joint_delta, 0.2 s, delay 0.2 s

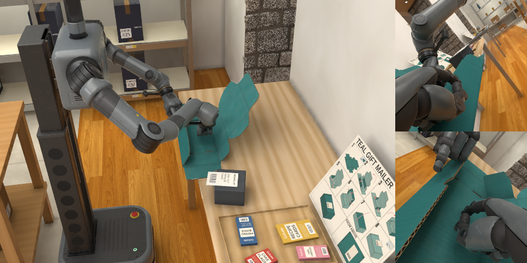R joints 43 43 -64 98 78 -51 -35, 504 -35 813, -1 -4 -100, 6 100 -4, 0, tips 35 77 95, 30 113 120, 6 40 65, -13 38 59. L joints -5 58 -35 126 82 -27 -48, 392 92 835, 17 -39 -90, -34 84 -43, 0, tips 35 -77 94, 30 -110 121, 6 -40 65, -13 -38 59. Torso joints 701. Base. Camera 320 -1680 2021, 8 81 -57, 99 -12 -3

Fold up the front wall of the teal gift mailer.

R505491485490481491513500t500500500i499492503m500500501r500500500 L600472459466336390691500t500499500i500500499m500500501r500500501 B500500500
